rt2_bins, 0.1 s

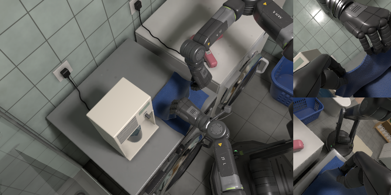R 366 -342 972, 30 -23 -92, -74 55 -38, 1, tips 15 36 125, 20 52 126, 4 53 127, -12 47 122, -28 49 109. L 461 -229 975, 43 -43 -79, -50 62 -61, 1, tips 16 -36 126, 22 -52 126, 5 -52 128, -13 -47 122, -28 -49 109. Camera 535 229 2001, 4 -45 -89, -99 8 -9

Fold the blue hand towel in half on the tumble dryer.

0 124 132 121 130 130 128 255 128 128 128 128 128 128 128 128 128 128 128 128 128 128 128 125 131 121 130 130 127 255 128 128 128 128 128 128 128 128 128 128 128 128 128 128 128
